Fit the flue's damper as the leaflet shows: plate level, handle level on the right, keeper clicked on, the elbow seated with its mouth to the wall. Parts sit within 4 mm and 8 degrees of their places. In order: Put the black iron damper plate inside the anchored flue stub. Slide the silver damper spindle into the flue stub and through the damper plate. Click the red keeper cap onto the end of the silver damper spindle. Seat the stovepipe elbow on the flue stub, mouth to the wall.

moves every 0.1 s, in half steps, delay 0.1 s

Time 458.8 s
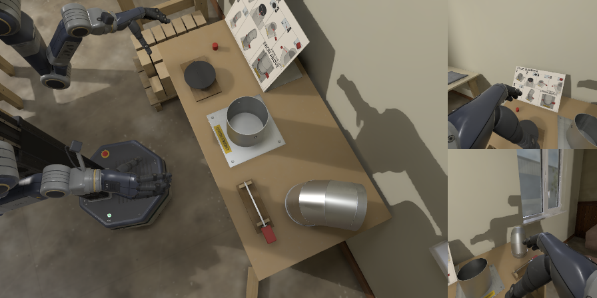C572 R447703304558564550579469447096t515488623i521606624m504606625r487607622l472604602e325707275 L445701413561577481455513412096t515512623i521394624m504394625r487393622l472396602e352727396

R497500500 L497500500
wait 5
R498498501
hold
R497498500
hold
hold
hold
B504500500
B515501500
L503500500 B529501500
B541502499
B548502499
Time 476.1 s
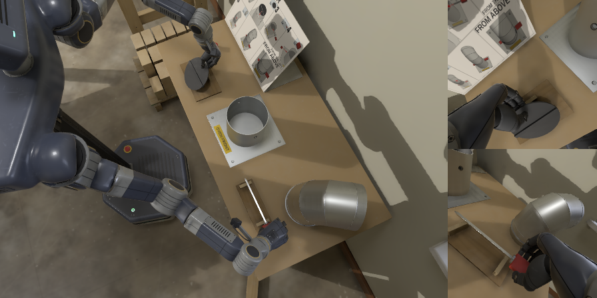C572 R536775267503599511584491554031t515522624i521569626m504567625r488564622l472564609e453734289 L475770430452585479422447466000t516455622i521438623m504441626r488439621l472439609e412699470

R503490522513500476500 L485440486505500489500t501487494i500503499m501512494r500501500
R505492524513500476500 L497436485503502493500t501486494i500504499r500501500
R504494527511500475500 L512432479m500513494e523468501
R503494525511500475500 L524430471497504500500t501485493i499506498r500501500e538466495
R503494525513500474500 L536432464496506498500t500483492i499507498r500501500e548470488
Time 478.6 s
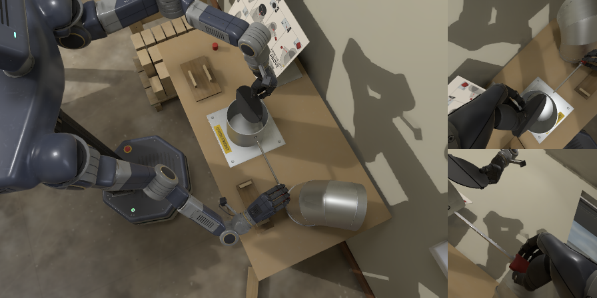C572 R546767298580535549526407526031t515522624i522569626m504567625r488564621l472564609e443742302 L522723369458588480412454484000t517454623i521438624m501446625r488448620l473443609e459675425

L500496493
hold
Lt496470483i500515494m497514492r500499501
hold
hold
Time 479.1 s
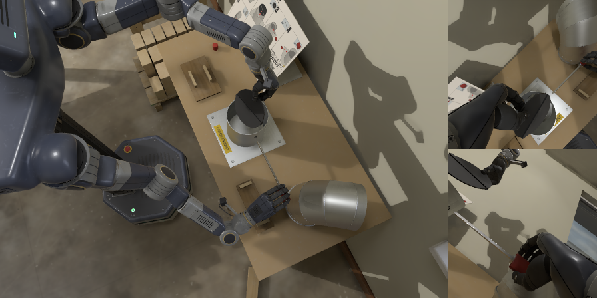C572 R546767298580536549526407526031t515522624i522569626m504567625r488564621l472564609e443742302 L523723368458588480412455484000t518454623i520439623m507445626r488448620l473443609e459675424

Lt496471483m499515492r500498500
hold
R497496502
Lm497516491r500503499
hold
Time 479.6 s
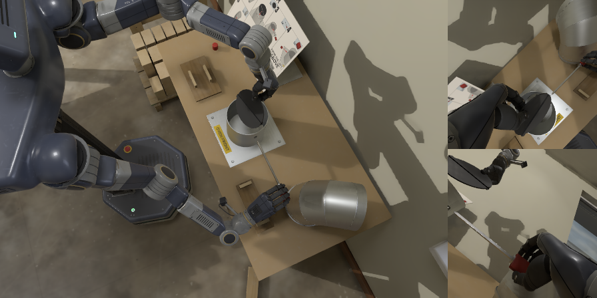C572 R546766299580536549526407526031t515522624i522569626m504567625r488564621l472564609e443742302 L523723368458588480412455484000t518454623i521440623m509444626r488446620l473443609e459675424

hold
R495496503498500501500 L497506502500502500500t494475486i500512495m496513492r500499501
R495496506497500502500 L498518501501504502500t493479489i500510496m496513493r500497501
R494496512496500505500 L498536504504506502500t492482491i500509497r500497501
R495496513494500509500 L498552504506508501500t494483491i500508497
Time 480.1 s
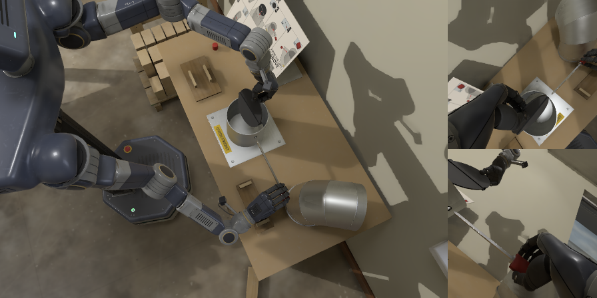C572 R545766300579538548528408528031t515522624i522569626m504567625r488564621l472564609e441743304 L523728369457588483412454486000t515455623i521440623m503444625r488446621l473443609e459677423

R493496515494500509500 L498562504507508503500t495483492i500506498r500501500
R492496516497500507500 L498564504507508503500t496484492e505526479
R493496515 L500562503507508503500i500505498m502512494r500501500e500524480
R492496513 L500558503504508502500t497484493r500499500e504524478
R493496507500500500500 L500546503503506500500
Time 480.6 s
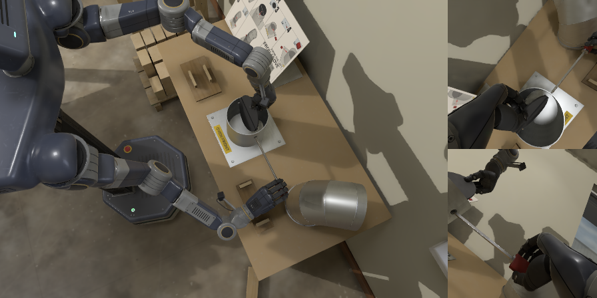C572 R544766303577544547533411530031t515522624i522569626m504567625r488564621l472564609e437745307 L523746370453588491413452490000t515456623i522440623m505444625r488447621l473443609e460685419

R495496506 L497532502503504500500t497484493i499504499m500511494
L496522501
L496516501r500501500
L497508502
L497504502
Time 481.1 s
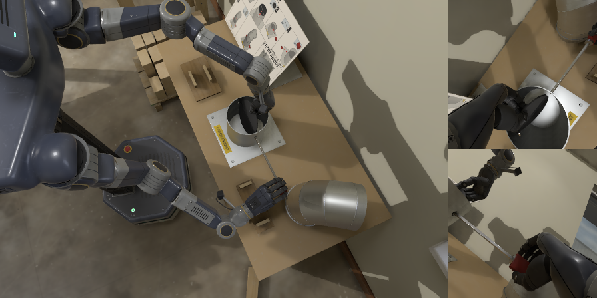C572 R544766304577544547533411530031t515522624i522569626m504567625r488564621l472564609e436745307 L523754370453588493413452491000t515456624i521440623m504444625r488447621l473443609e460688418

hold
Lt498485493r500499500
hold
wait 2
R496498501502500496500 L494494499497498500500
R496500501503500493500 L492494496496496498500
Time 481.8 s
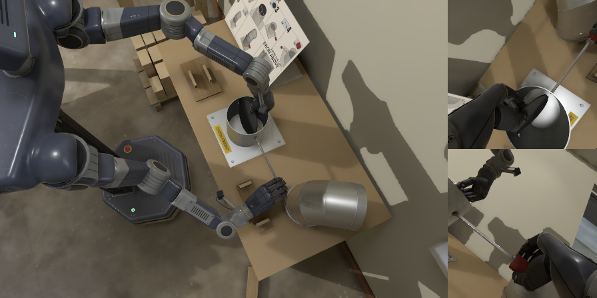C572 R544766304577544547533410530031t515522624i522569626m504567625r488564621l472564609e436745307 L523754370453588493412452491000t515456623i521440623m504444625r488446621l473443609e460689418

R496500501503500490500 L489494495496494498500
R497500502503500488500 L490494497497496500500
R497500502506500488500 L494496499497496500500
R496500501506500488500 L496496501
R496500501505500489500
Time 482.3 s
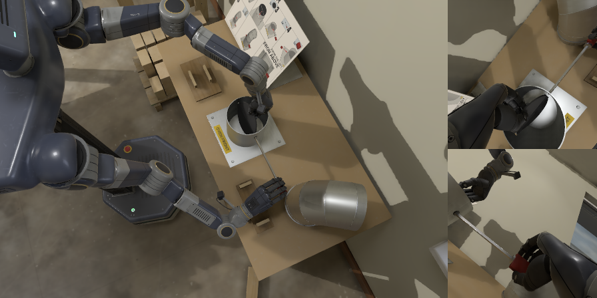C572 R544767304581534548524406526031t515522624i522568625m504567625r488564621l472564609e440744306 L522754369455588488412453489000t515456623i521440623m504444625r488446621l473443609e459689421

R495498506503500493500
R494498509502500496500
R492498513500500497500i498486496m501496499
R492498513
R493498510
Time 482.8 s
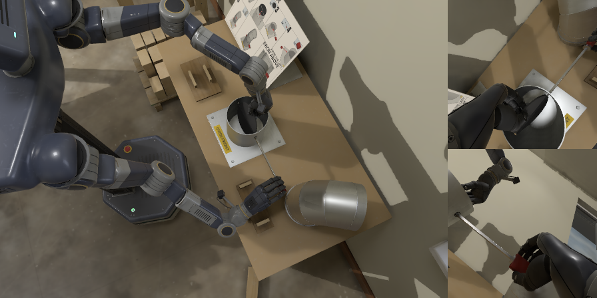C572 R543767306582529549519405525031t515522624i520569625m504567625r488564621l472564609e439744306 L522754369455588488412453489000t515456623i521440623m504444625r488446621l473443609e459689421

R493496507 Lt499485494i500505498r500501500
R495496503 L497496500
hold
R498498501502500499500
Lr500499500
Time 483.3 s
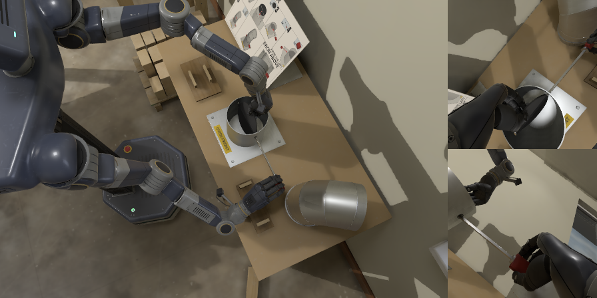C572 R542767307582529549519405525031t515522624i520568625m505567625r487564621l472564609e439744307 L522754368455588488412453489000t515457624i521440623m504444625r488447621l473443609e459689421

hold
hold
R495496503 L497496502500502500500
R495496506
R493496510502500499500 L497494500
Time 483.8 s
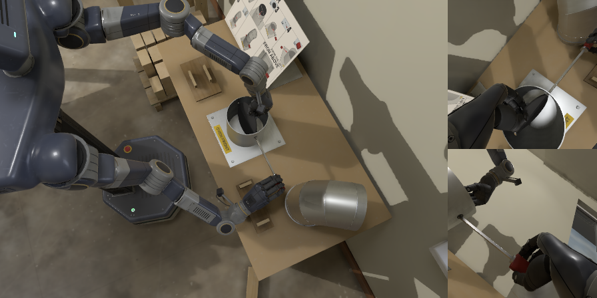C572 R542767308583528549518405524031t515522624i520568625m505567625r487564621l472564609e438744307 L522754369454588489412453490000t515457624i521440623m504444625r488446621l473443609e459689421

R490498517
R485498528500500497500 L496496501500502500500
R482496537
R478496545 L497496502
R476498552
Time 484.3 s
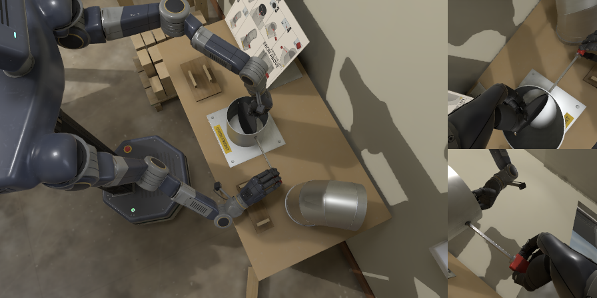C572 R539767316583527549517404524031t515522624i520568625m505567625r487564622l472564609e432746312 L522754369454588489412453490000t515457624i521440623m504444625r488446621l473443609e459689421

R475498555
R475498555
R474498553502500499500
R474498553
R476496546i500487497m500496499
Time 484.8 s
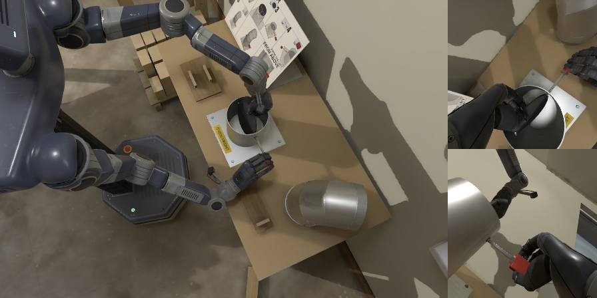C572 R532767330583527549517404524031t515522624i520568625m505567625r487564622l472564609e420749315 L522754369454588489412453490000t515457624i521440623m504444625r488446621l473443609e459689421

R479496540
R485498530
R489498523
R490498517
R490498517
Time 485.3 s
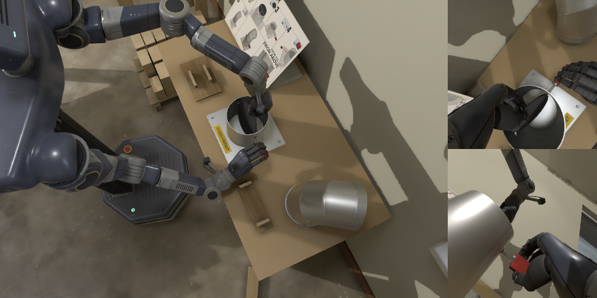C572 R529767338583526549517404524031t515522624i520568626m505567625r487564622l472564609e415750316 L522754369454588489412453490000t515457624i521440623m504444625r488446621l473443609e459689421

R490496517
R488496521 Lt500485493m500512494r500501500
R487498526
R486498529t506525494i501488497
R489496525
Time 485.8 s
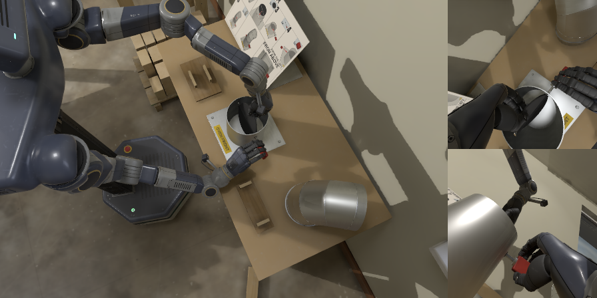C572 R527767341583526548517404523031t513522624i520568626m505567625r487564622l472564609e412750315 L522754368454588489412453490000t515457623i521440623m503445625r488447621l473443609e459689420

R491496519
Rt504524493i500498499m500493498r501493497 Lt500485494m502510495r500499500
Rt503523493i500501500
Rt499512496i500495499m500493498r500499500l500497500
Ri500493499r500500501
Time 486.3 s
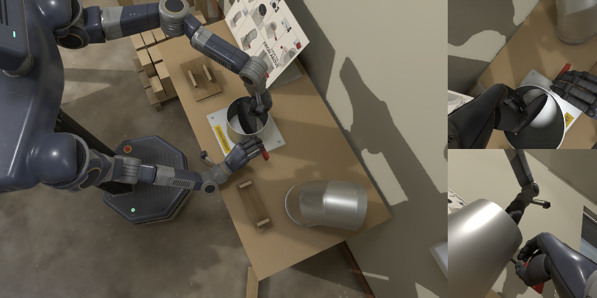C572 R526767344583526549516404524006t518540621i520558623m505562624r488562620l472563609e411750315 L521754369454588489412453490000t515457624i521440623m504445625r488446621l473443609e459689421

Rt499509497l500497500
Rr500498500
R500498500500500500500t500507497i500499499
Rt499499500i500506501m499505501r500503500l500506501
Rt498483503i501519503m499515502r500512500l500514501
Rt498472504i501526503m499521502r500517500l500521500
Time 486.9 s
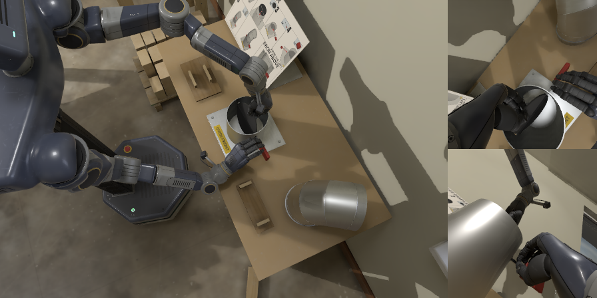C572 R526767344583527549517404524002t517541620i520554623m505560623r487564622l472562610e411750315 L521754369454588489412453490000t515457624i521440623m504445625r488446621l473443609e459689420

Rt498470504i500522502m500517501r500515500l500517499
Rt499482501i500512500l501511499
Rt500494500
hold
Rt500501500
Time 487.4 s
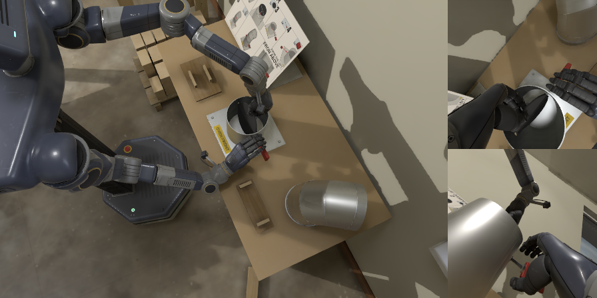C572 R527767344583526549517404524057t515510624i521582625m504582625r487582622l473585609e412750315 L522754369454588489412453491000t515457624i521440623m504445625r488446621l473443609e459689421

Rt500501500
hold
R498498497500500497500
R500500493
R502500486501502494500
R506502481502502489500
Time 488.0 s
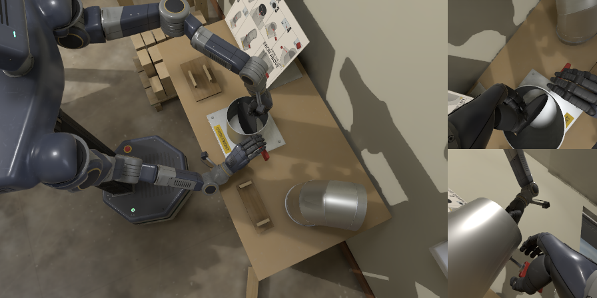C572 R527767342583525549515404523056t515511624i521582625m504582625r487582622l473585609e413750316 L522754369454588489412453491000t515457624i521440623m504445625r488446621l473443609e459689420

R509502479502502489500
R508502480501502492500
R504500485501500492500
R500498490501500494500
R499498496
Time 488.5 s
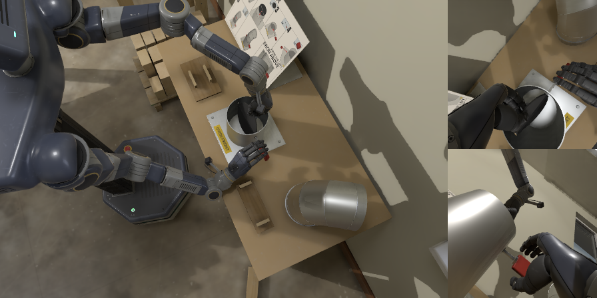C572 R530767337586516548507403521056t515511624i521582625m504582625r487582622l473585609e421748317 L522754369454588489412453491000t515457624i521440623m504445625r488446621l473443609e459689421

hold
hold
R497498500t500504500i500496500m500496500r500496500l500497500
Rt500505500i500495500m500495500r500495500l500496500
Rt500505500i500495500m500495500r500495500l500496500
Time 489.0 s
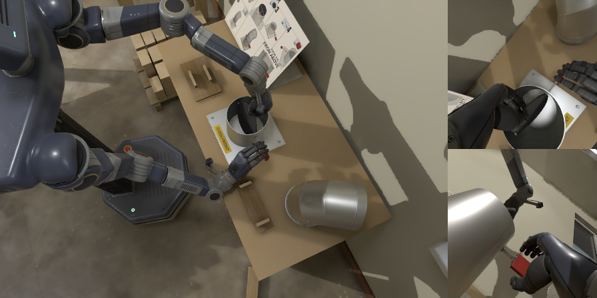C572 R530768337586517548507403522050t515514624i521579625m504579626r487579622l473582609e421748317 L521754369454588489412453491000t515457624i521440623m504445625r488446621l473443609e459689421

Rt500504500i500495500m500495500r500495500l500496500
Rt500504500i500495500m500495500r500495500l500496500
Rt500504500i500495500m500495500r500495500l500496500
Rt500504500i500495500m500495500r500495500l500496500
Rt500504500i500495500m500495500r500495500l500496500
